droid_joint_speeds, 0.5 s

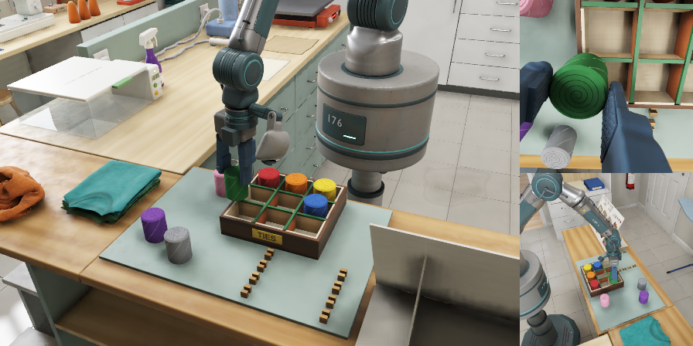R joints -4 42 103 0 34 0, 581 37 141, 1 0 -100, -8 100 0, 51. Torso joints 355. Base. Camera 1172 685 703, -59 -60 -53, -70 72 -4

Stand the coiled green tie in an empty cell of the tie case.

[-0.06, -0.09, 0.30, 0.00, -0.21, 0.06, 0.52, 0.000, 0.000, 0.000, 0.000]
